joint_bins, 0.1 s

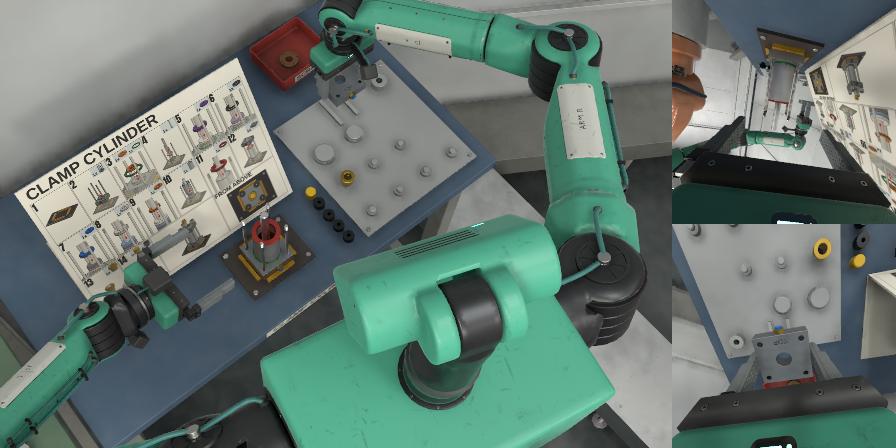R joints 77 34 -92 73 -98 78 -152, 699 -240 111, 0 -1 -100, -21 98 -1, 70. L joints 44 64 -84 114 -5 21 54, 464 134 138, 26 -94 -21, 96 26 0, 110. Torso joints 765. Base. Camera -90 230 1436, 36 -22 -91, -46 -89 4

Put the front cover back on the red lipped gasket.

130 131 128 139 128 131 136 138 128 128 128 128 128 128 128 254 128 128 128 128
